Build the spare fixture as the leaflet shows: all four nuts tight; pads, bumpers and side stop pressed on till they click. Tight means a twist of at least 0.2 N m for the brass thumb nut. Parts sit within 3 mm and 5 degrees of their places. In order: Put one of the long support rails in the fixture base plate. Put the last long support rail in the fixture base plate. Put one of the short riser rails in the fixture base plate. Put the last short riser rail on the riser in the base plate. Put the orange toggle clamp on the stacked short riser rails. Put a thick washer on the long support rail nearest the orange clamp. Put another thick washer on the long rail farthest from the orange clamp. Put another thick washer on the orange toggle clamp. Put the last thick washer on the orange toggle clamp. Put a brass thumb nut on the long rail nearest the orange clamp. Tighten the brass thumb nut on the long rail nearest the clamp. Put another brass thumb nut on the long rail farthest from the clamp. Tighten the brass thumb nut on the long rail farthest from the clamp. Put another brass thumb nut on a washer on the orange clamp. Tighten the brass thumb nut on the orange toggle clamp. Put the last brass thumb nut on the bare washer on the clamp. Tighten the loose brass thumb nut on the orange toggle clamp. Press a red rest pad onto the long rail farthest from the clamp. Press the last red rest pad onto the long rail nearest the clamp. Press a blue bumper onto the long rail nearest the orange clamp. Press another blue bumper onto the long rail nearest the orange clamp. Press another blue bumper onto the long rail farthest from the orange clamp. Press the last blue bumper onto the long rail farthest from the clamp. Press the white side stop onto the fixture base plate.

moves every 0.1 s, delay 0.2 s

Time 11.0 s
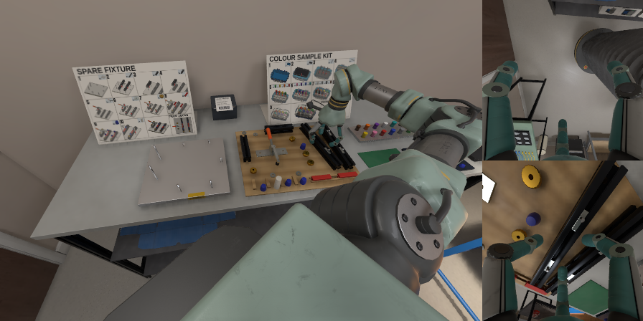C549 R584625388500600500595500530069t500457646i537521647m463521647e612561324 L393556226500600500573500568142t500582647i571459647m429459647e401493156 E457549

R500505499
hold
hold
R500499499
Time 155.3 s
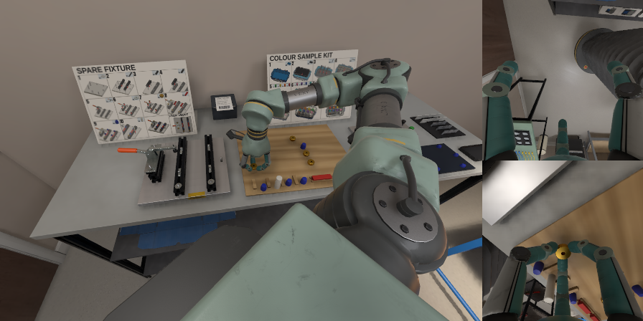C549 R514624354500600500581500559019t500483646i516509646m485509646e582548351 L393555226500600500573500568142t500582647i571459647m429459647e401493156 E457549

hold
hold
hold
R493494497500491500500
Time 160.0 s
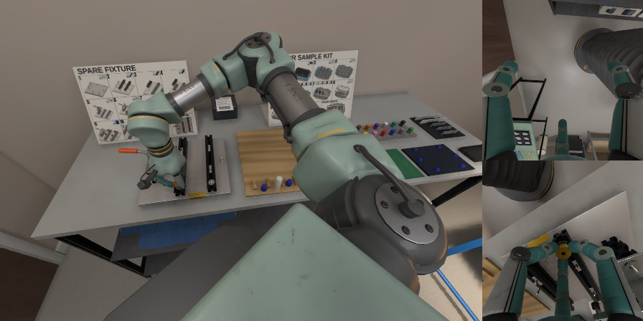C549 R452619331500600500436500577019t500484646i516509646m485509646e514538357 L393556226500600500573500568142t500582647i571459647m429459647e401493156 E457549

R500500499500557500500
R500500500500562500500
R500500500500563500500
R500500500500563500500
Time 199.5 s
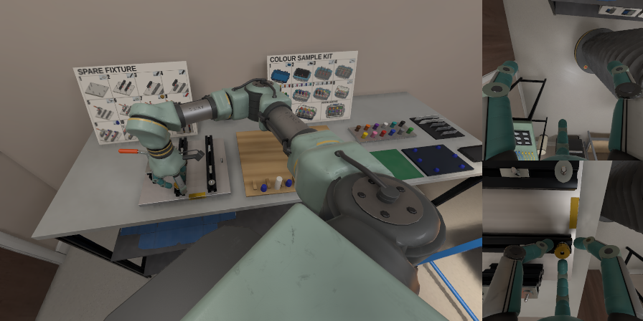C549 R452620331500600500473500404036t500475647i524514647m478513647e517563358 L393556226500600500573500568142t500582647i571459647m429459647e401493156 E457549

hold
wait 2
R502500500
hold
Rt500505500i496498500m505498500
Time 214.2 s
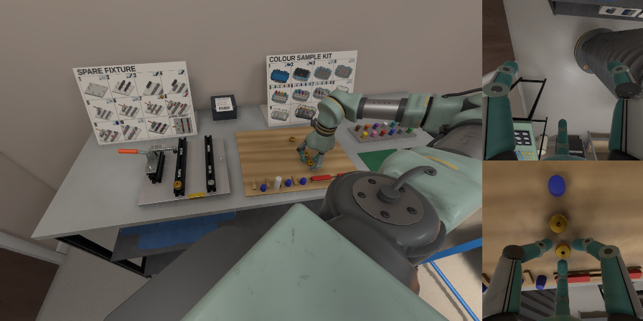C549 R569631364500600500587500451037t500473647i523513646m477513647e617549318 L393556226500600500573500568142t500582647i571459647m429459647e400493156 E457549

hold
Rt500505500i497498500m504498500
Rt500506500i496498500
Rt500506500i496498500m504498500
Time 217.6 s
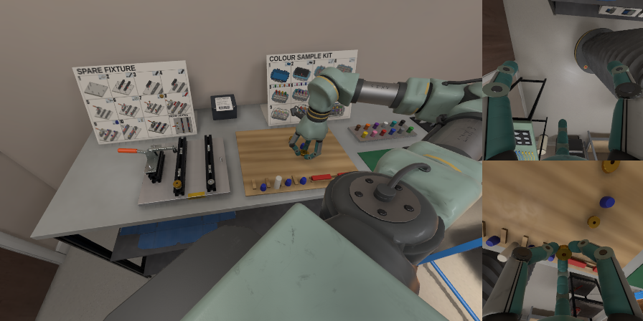C549 R554614360500600500600500506019t500484646i517509646m485510646e614547322 L393555226500600500573500568142t500582647i571459647m429459647e401493156 E457549

R442492481500455500500
R441493480500456500500
R441494480500456501500
R441495480500455501500
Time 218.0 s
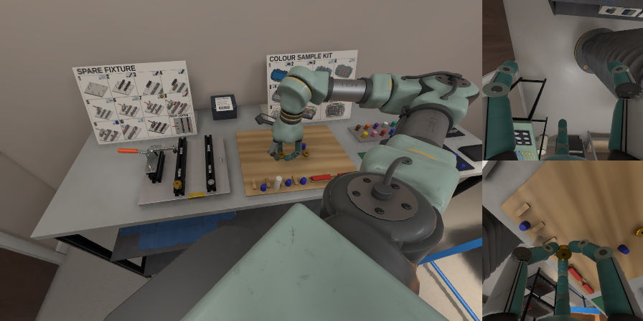C549 R533611353501600500580499560019t500484646i517509646m485510646e603550335 L393556226500600500573500568142t500582647i571459647m429459647e401493156 E457549

R441496480500455500500e441507538
R442497480500455500500e438503534
R442498480500455500500e435503529 Le499499502
R443500480499456500500
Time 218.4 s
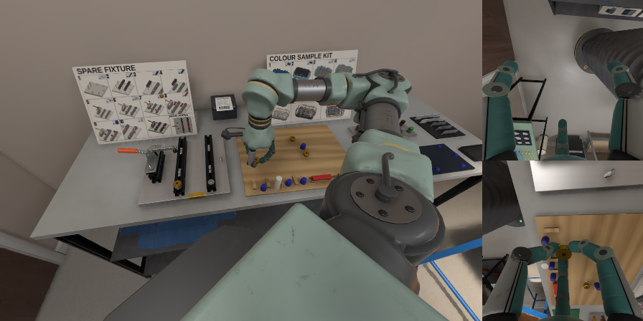C549 R509609345500600501528499596019t500484646i517509646m485510646e578553353 L393555226500600500573500568142t500582647i571459647m429459647e401493156 E457549

R446502481499456501500
R451505483500458501500
R459506486500461501500
R467508488500464501500
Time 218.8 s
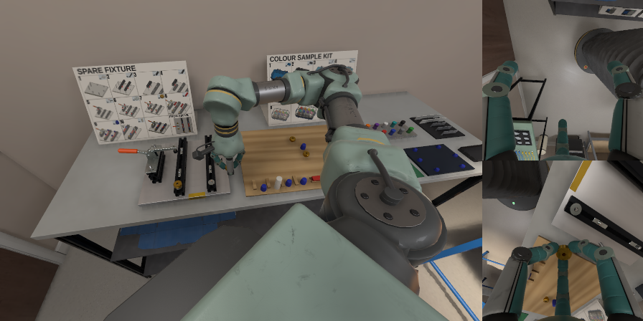C549 R489611338500600500472500596019t500484646i517509646m485510646e555555360 L393556226500600500573500568142t500582647i571459647m429459647e401493156 E457549

R477510492500470501500
R486511494500476501500
R494507497500486500500
hold
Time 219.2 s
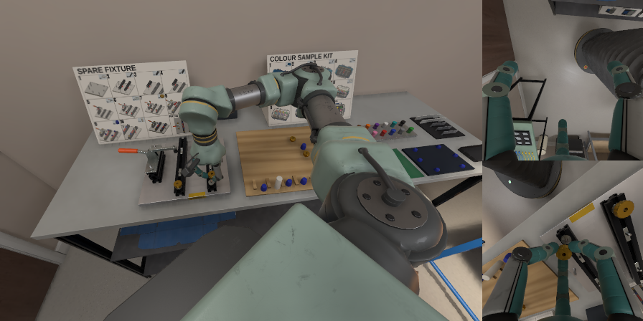C549 R479614335500600500437500578019t500484646i517509646m485510646e544555361 L393556226500600500573500568142t500582647i571459647m429459647e401493156 E457549

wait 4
R501499500
R502499500
hold
hold
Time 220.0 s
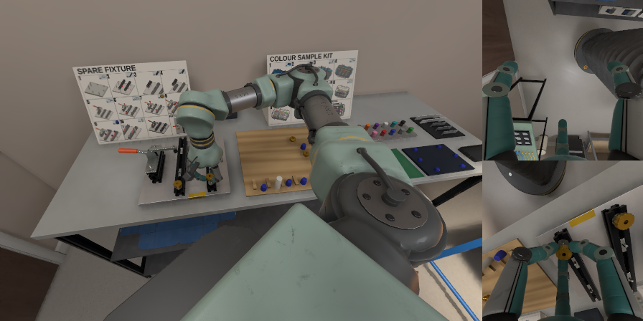C549 R478615335500600499433500574019t500484646i517509646m485510646e543556362 L393556226500600500573500568142t500582647i571459647m429459647e401493156 E457549

hold
R500501500
R500502500501500500500
R500505500
R500506499t501511495m515492492
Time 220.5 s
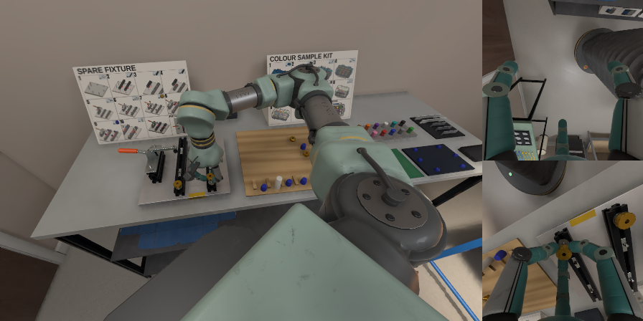C549 R478616335500600500433500574019t500484646i517509646m485510646e543556361 L393556226500600500573500568142t500582647i571459647m429459647e401493156 E457549

R501507499
R501505499
R501502500
R501500500
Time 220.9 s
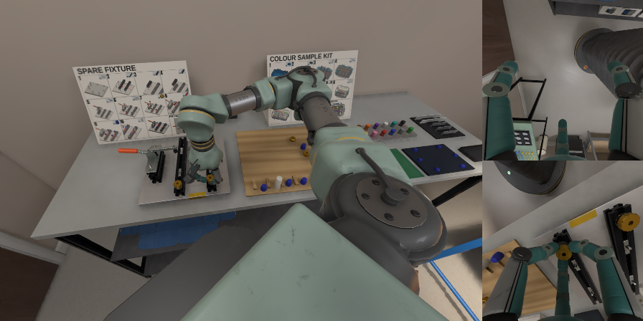C549 R478618335500600500433500574019t500484646i517509646m485509646e543557361 L393556226500600500573500568142t500582647i571459647m429459647e401493156 E457549

hold
hold
R501499500t501518491i475486483m523487485
R500500500500504500500t501523487i469483477m529484479
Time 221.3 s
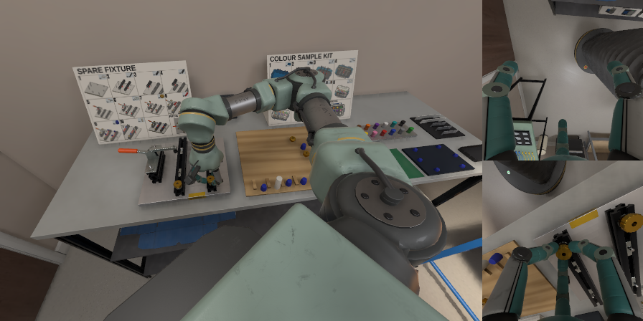C549 R478619335500600500433500574019t500484646i517509646m485509646e543558361 L393556226500600500573500568142t500582647i571459647m429459647e401493156 E457549

R500500499500523500500t501523486i468482476m529484478
R500500499500545500500t501523486
R500500499500559501500t501523486i468483476
R500500499500564500500t501523486m528485479
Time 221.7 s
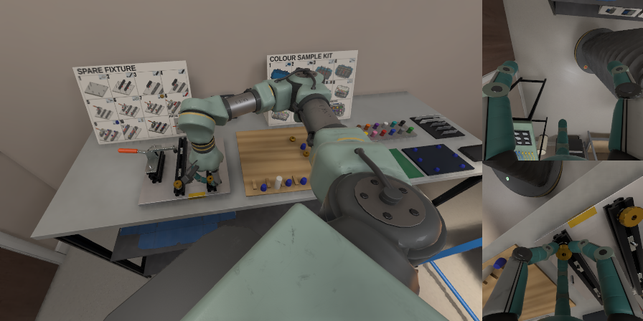C549 R478619335500600500446500584018t500485646i516509645m486508645e543558361 L393556226500600500573500568142t500582647i571459647m429459647e401493156 E457549

R500500499500566500500t501523486e498521497
R499500500500566500500t501523487
R499500500500566500500
R499500500500566500500
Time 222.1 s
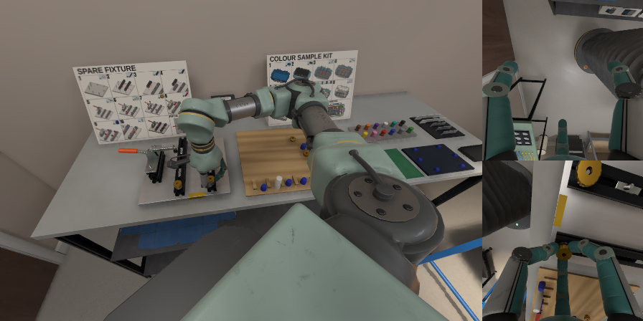C549 R478619335500600500533500594018t500485646i516509645m485508645e543566361 L393556226500600500573500568142t500582647i571459647m429459647e401493156 E457549

R500500501500566500500t501523486m529486479
R500500501501565500500t501523487
R500500501501565500500t501523487i468482476
R500500501500566500500t501523487e498508498
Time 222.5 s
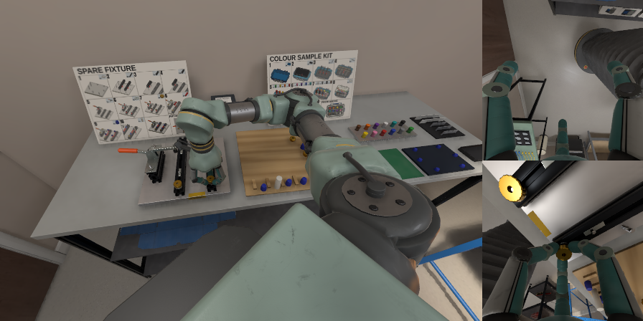C549 R477619335500600500588500548018t500485646i516509645m485508645e542570360 L393556226500600500573500568142t500582647i571459647m429459647e401493156 E457549

R501500501500566500500t501523487i469482477e499503499
R501500501500566500500t501523487e499499500
R501500501500565500500t501523487e499500500
R502500501500565500500t501523487m529486480e500501500
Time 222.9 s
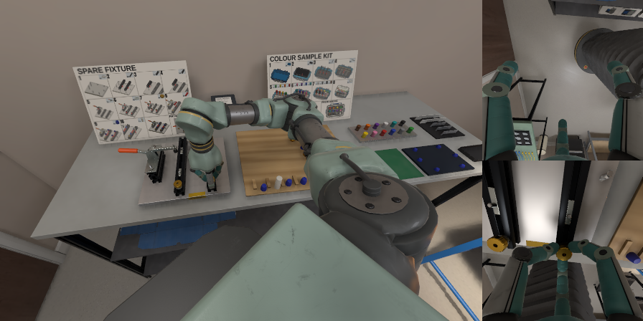C549 R477620335500600500591500458018t500485646i516509645m486508645e542574359 L393556226500600500573500568142t500582647i571459647m429459647e401493156 E457549

R502500501500566500500t501522487e500501500
R502500501500566500500t501522487e499502499
R502500500500566500500t501522487i468483476e501500500
R502500500499565500500t501522487m528485480e501500500
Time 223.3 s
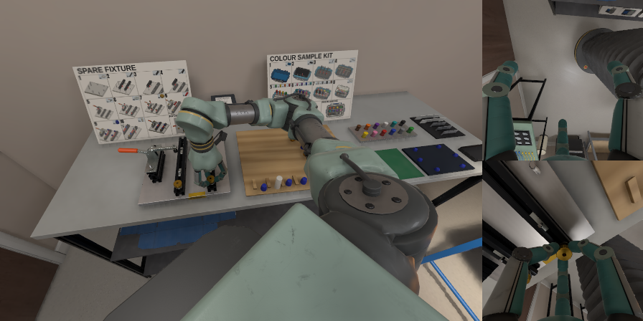C549 R477619336500600500540500408018t500485646i517509645m486509645e542574359 L393556226500600500573500568142t500582647i571459647m429459647e401493156 E457549

R503500500499565500500t502522487e502500500
R503500499500566500500t502522487e502502500
R502500499500566500500t502522487e500502499
R502500499500566500500t502522487m528486480
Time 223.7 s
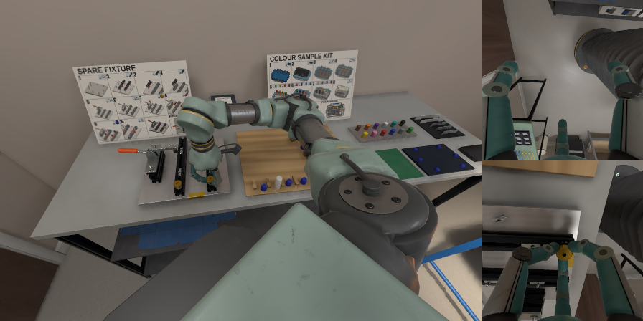C549 R477619336500600500459500409018t500485646i517509645m486509645e543574359 L393556226500600500573500568142t500582647i571459647m429459647e401493156 E457549

R502500499500565500500t502522487
R501500498500562500500t502522487
R501500499500543500500t502522487
Rt502522487
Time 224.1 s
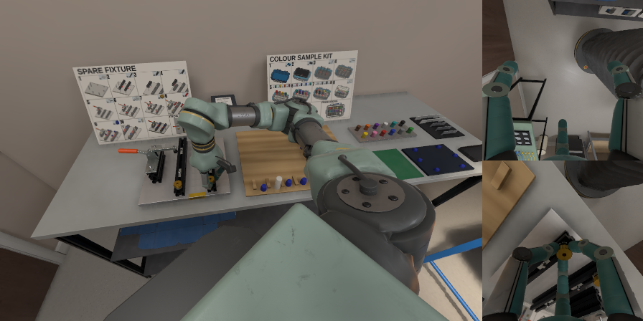C549 R478620336500600500403500478018t500485646i517509645m486508645e542578358 L393556226500600500573500568142t500582647i571459647m429459647e401493156 E457549

Rt502522487
R500499499t502522487
Rt502522487m528486481
Rt501517491i474486484m522489487
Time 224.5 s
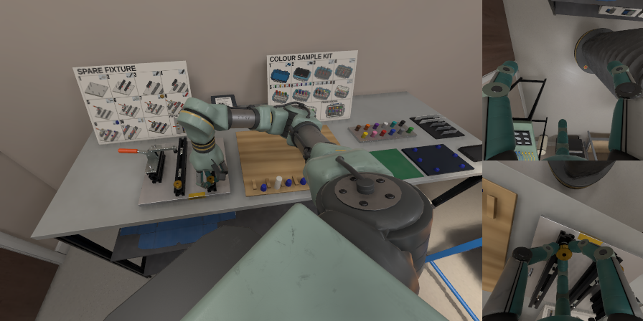C549 R478620336500600500400500496018t500485646i517509645m486508645e542580357 L393556226500600500573500568142t500582647i571459647m429459647e401493156 E457549

Rt500506498i491495496m508496497
Rt500499500i501500500m499500500
Rt500498500i501501500m499501500
Rt500497499i502502499m498502499
R501500499t500497499i503502499m497502499
Rt500493500i504503500m495503500
Ri502502501m496502501
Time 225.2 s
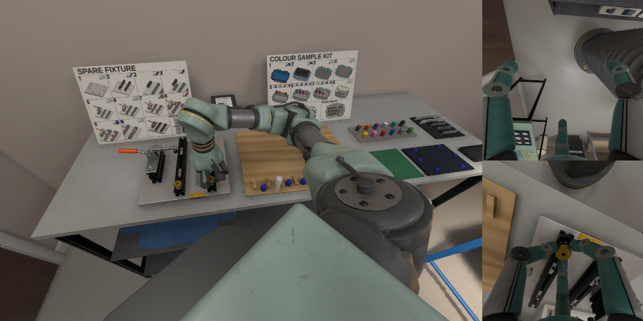C549 R478620336500600500400500496023t500482646i519510646m483509646e542580357 L393556226500600500573500568142t500582647i571459647m429459647e401493156 E457549

R501499500500497500500
R501498500500478500500
R500496499500457500500
R500495499500442500500
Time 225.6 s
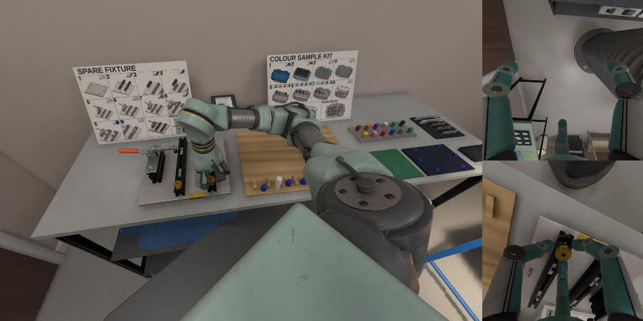C549 R478620336500600500400500493034t500475646i522513646m479512646e542579357 L393556226500600500573500568142t500582647i571459647m429459647e401493156 E457549

R500496499500437500500
R500497499500437500500
R501498499500437500500
R501498499500437500500
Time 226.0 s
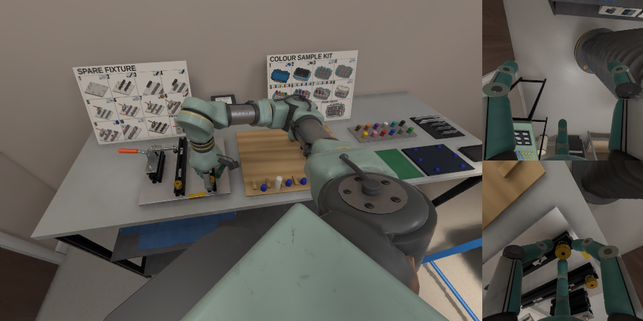C549 R478619336500600500429500429034t500475646i522513646m479512646e542572359 L393556226500600500573500568142t500582647i571459647m429459647e401493156 E457549

R501499499500436500500
R501499499499436500500
R501499499499437500500
R501498500500437500500
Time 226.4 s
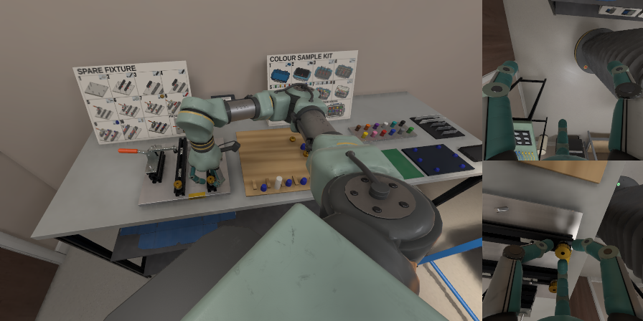C549 R477619336500600500492500400034t500475646i522513646m479512646e543567360 L393556226500600500573500568142t500582647i571459647m429459647e401493156 E457549

R501498500500437501500
R501498500500436501500
R501499499500437500500
R501499499500437500500
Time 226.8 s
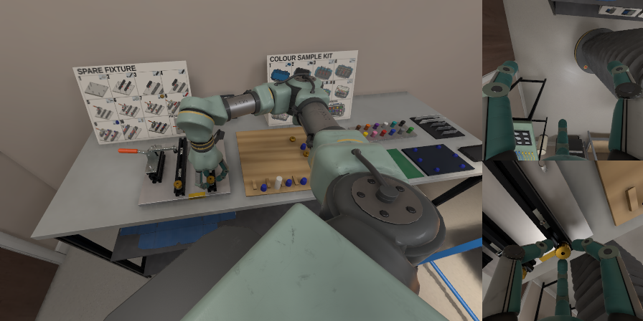C549 R477619335500600500573500432034t500475646i522513646m479512646e543559361 L393556226500600500573500568142t500582647i571459647m429459647e401493156 E457549

R500499499500437500500
R501499499500436500500
R501498500500436500500
R501498500500436500500
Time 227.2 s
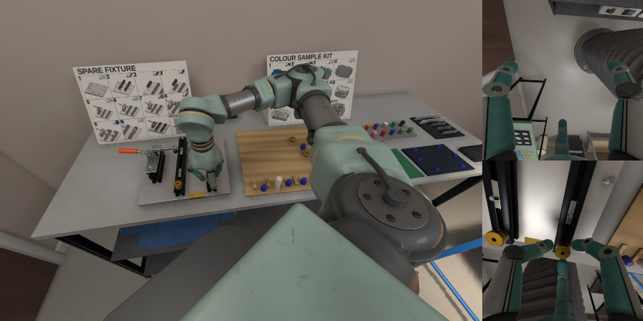C549 R477619335500600500600500506034t500475646i522513646m479512646e542553362 L393556226500600500573500568142t500582647i571459647m429459647e401493156 E457549

R501498500500437500500
R501499499500437500500
R501499499500437500500
R501499499500436500500
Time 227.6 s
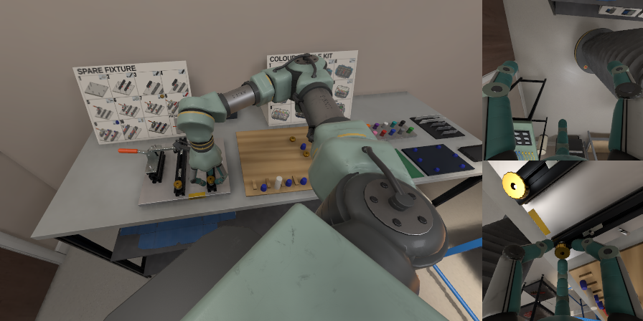C549 R477619335500600500572499569034t500475646i522513646m479512646e542549362 L393556226500600500573500568142t500582647i571459647m429459647e401493156 E457549

R501499500499436500500
R501499499499437500500
R501499500500437500500
R501499500500437501500
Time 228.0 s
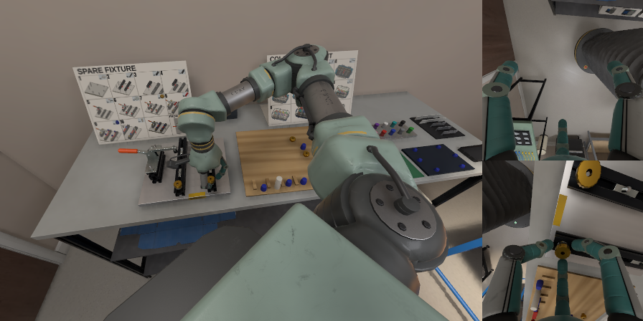C549 R478619335500600500500500600034t500475646i522513646m479512646e541544362 L393556226500600500573500568142t500582647i571459647m429459647e401493156 E457549

R501499499500440500500
R501498499500459500500
R501499499500480500500
hold
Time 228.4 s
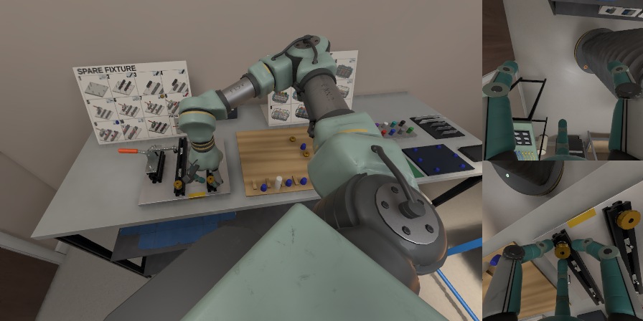C549 R478619335500600500424500564034t500475646i522513646m479512646e540539361 L393556226500600500573500568142t500582647i571459647m429459647e401493156 E457549

R501499500500499500500
hold
hold
R501499499t500503500i497498500m502499500
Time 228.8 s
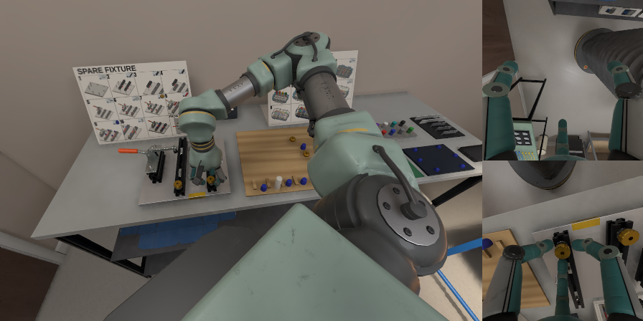C549 R478619336500600500417500556034t500475646i522513646m479512646e540539361 L393556226500600500573500568142t500582647i571459647m429459647e401493156 E457549

Rt500504500m503498500
Rt500504500i496498500
Rt500504500i496498500m503498500
Rt500504500i496498500m503498500
Rt500504500i496498500m503498500
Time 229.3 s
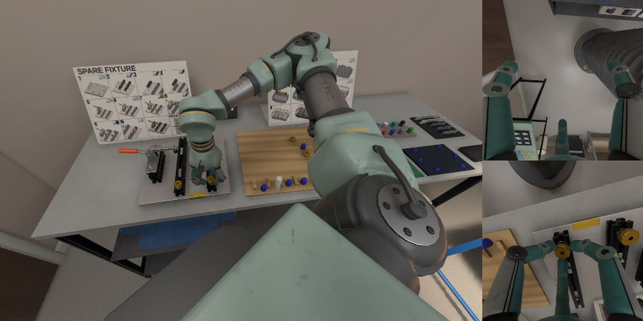C549 R478619336500600500417500556025t500480646i518510646m482510646e540539361 L393556226500600500573500568142t500582647i571459647m429459647e401493156 E457549

R501499499500504500500t500499500i500499500m500501500
R501499500500522500500t500509496i488493494m512494494
R501499500500544500500t500519490i477486485m523487485
R501499500500558500500t500525485i469483476m530482477
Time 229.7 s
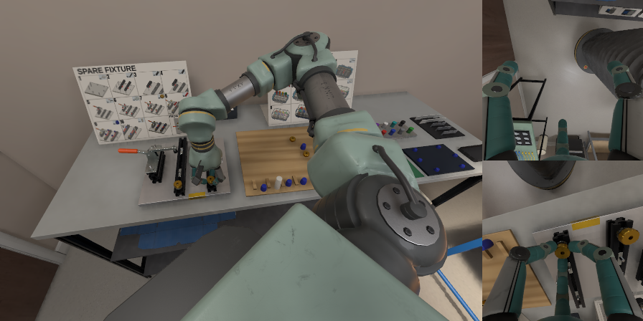C549 R478619335500600500423500563021t500481646i516509646m484510646e540539361 L393556226500600500573500568142t500582647i571459647m429459647e401493156 E457549

R501499499500563500500m528482479
R501498499500563500500i471484478
R501498499500564500500
R501498499500564500500
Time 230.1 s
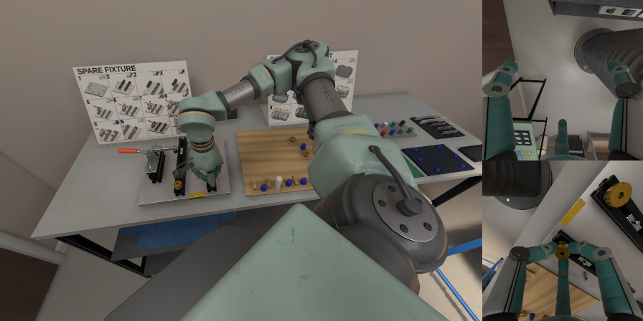C549 R478619335500600500487500599018t500483645i514509645m486510645e541544361 L393556226500600500573500568142t500582647i571459647m429459647e401493156 E457549

R501498499500564500500
R501498499501563500500
R501498499501563500500i472482479m526481480
R501498499500563500500
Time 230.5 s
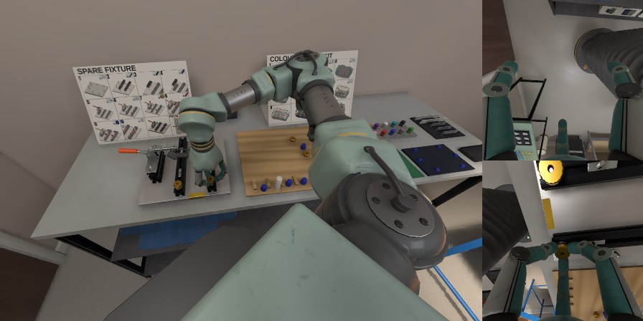C549 R478619335500600499555500584018t500483645i514509645m486510645e542548362 L393556226500600500573500568142t500582647i571459647m429459647e401493156 E457549

R501498499500564500500
R501498499500564500500
R501498499501564500500
R501498499500563500500
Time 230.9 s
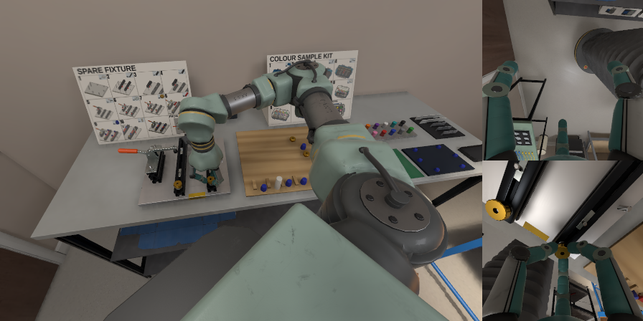C549 R478619335500600500600500509018t500483645i514509645m486510645e543555361 L393556226500600500573500568142t500582647i571459647m429459647e401493156 E457549

R501498499500563500500m526480479
R501498499500564500500
R501498499500564500500
R500498499500564500500
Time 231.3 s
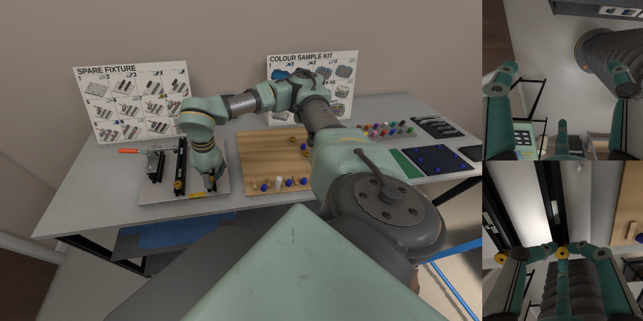C549 R478619335500600500575500434018t500483645i513509645m485509645e543560361 L393556226500600500573500568142t500582647i571459647m429459647e401493156 E457549

R500498499500563500500
R500498499500563500500
R500498499500563500500
R500498500500564500500
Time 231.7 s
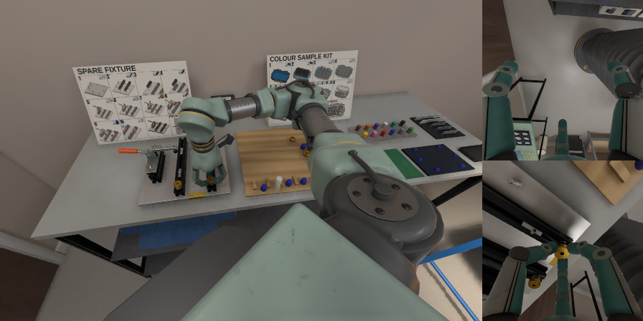C549 R478619335500600500515500401018t500483645i513509645m485509645e543565360 L393556226500600500573500568142t500582647i571459647m429459647e401493156 E457549

R500499500500564500500
R500499500500564500500i474481479
R500499500500563500500
R500499500500563500500
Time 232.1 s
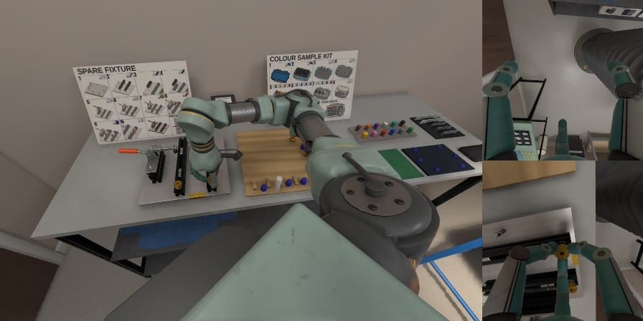C549 R477619335500600500439500421018t500483645i513509645m485509645e543571359 L393556226500600500573500568142t500582647i571459647m429459647e401493156 E457549

R501499500500560500500
R501499500500541500500
R501498500500520500500
hold
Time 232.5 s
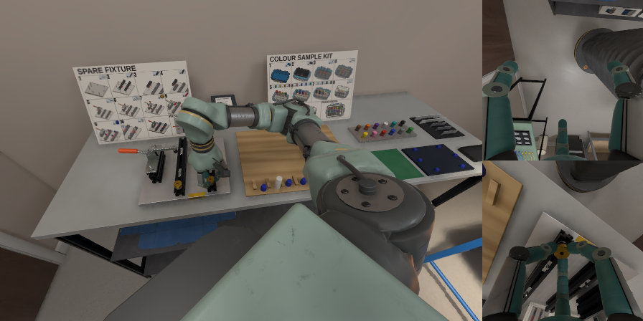C549 R477619335500600500400500491018t500482645i514509645m485508645e541579357 L393556226500600500573500568142t500582647i571459647m429459647e401493156 E457549

Rm526480480
hold
Rt500519490i480485485m520485486
Rt500507497i493495496m507494496
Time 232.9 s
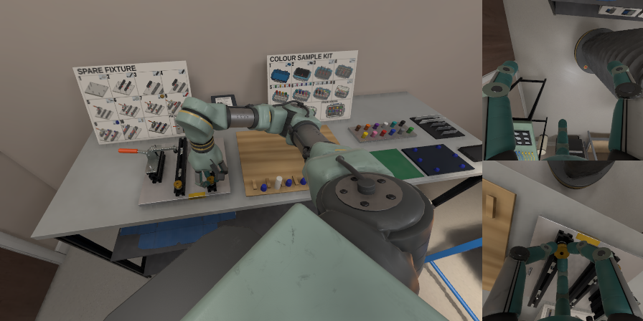C549 R477619336500600500400500496018t500482646i514509645m485508645e541579357 L393556226500600500573500568142t500582647i571459647m429459647e401493156 E457549

Rt500499500i501500500m500501500
Rt500498500i501501500m498501500
Rt500497500i502501500m498502500
Ri502501500m498501500
Rt500498500
Rt500499500i502501500
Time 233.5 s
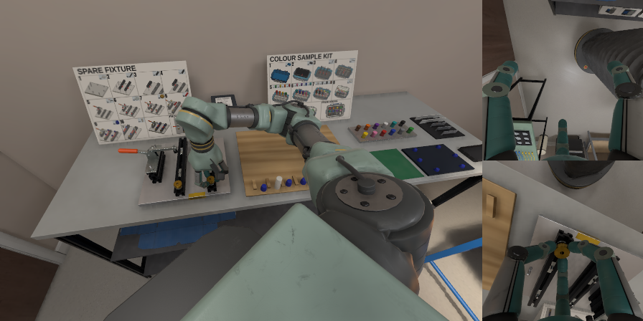C549 R477619336500600500400500496025t500479646i516510646m483510645e541579357 L393556226500600500573500568142t500582647i571459647m429459647e401493156 E457549

Rt500499500i503501500m498501500
Rt500498500i503501500m497501500
R501499499500497500500i503501501m497501501
R501499499500478500500m498501501
R501499500500457500500t500499501
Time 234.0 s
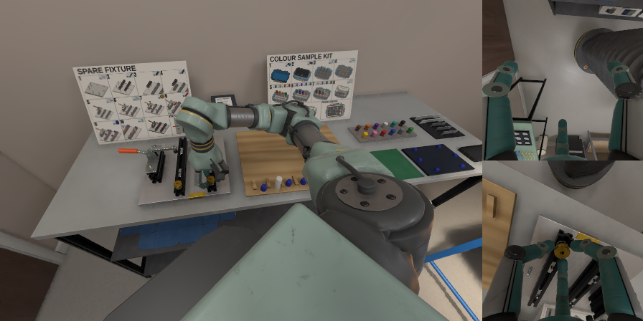C549 R477619336500600500400500495031t500476646i520512646m479511646e541579357 L393556226500600500573500568142t500582647i571459647m429459647e401493156 E457549

R501499500500442500500
R501499500500437500500
R501499499500437500500
R501499499500437500500
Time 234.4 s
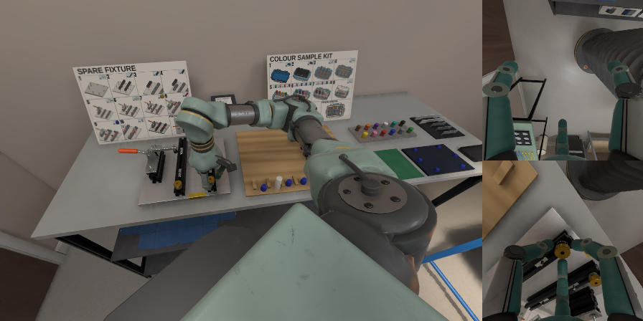C549 R477619336500600500416500445033t500475647i521512647m479512646e542575358 L393556226500600500573500568142t500582647i571459647m429459647e401493156 E457549

R501499499500437500500
R501499499500436500500
R501498499500436500500
R501498500500437500500
